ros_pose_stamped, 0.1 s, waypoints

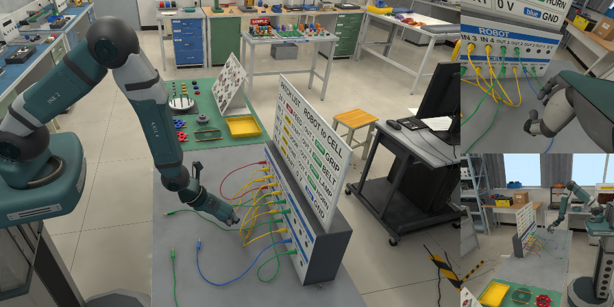R 524 -113 179, 20 32 -93, 68 -72 -10, 15, tips 17 26 107, 17 68 108, 6 43 74. Base. Camera 333 -722 889, 27 77 -58, 95 -32 1
pose: {position: {x: 0.5243, y: -0.1129, z: 0.1789}, orientation: {x: -0.915, y: -0.354, z: -0.153, w: 0.115}}
gripper: {position: 0.0148}
thumb: {thumb_x: 0.0171, thumb_y: 0.0259, thumb_z: 0.1068}
index: {index_x: 0.0173, index_y: 0.0680, index_z: 0.1075}
middle: {middle_x: 0.0061, middle_y: 0.0433, middle_z: 0.0744}
base: {forward: 0.0000, left: 0.0000, turn_left: 0.000}

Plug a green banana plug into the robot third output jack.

pose: {position: {x: 0.5068, y: -0.0711, z: 0.1568}, orientation: {x: -0.857, y: -0.501, z: -0.103, w: 0.055}}
gripper: {position: 0.0155}
thumb: {thumb_x: 0.0168, thumb_y: 0.0257, thumb_z: 0.1068}
index: {index_x: 0.0172, index_y: 0.0678, index_z: 0.1074}
middle: {middle_x: 0.0060, middle_y: 0.0435, middle_z: 0.0739}
base: {forward: -0.0003, left: 0.0000, turn_left: 0.000}
